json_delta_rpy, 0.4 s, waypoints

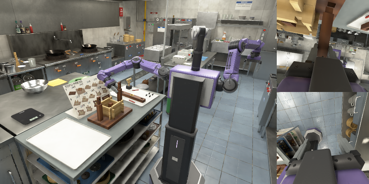R 528 -363 378, 0 0 -100, 0 -100 0, 94. L -141 579 189, -2 -86 -51, 100 -2 -1, 35. Base. Camera -1225 -269 805, 78 46 -42, 52 -86 2

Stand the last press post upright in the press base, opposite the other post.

{"right": {"position": {"x": 0.1, "y": -0.2, "z": -0.1}}, "left": {"position": {"x": 1.8, "y": -0.7, "z": -4.9}, "rotation": {"roll": 0.0, "pitch": 0.0, "yaw": -0.1}, "grip": 0.27}, "base": {"forward": 0.2, "left": 0.0, "turn_left": 0.0}}
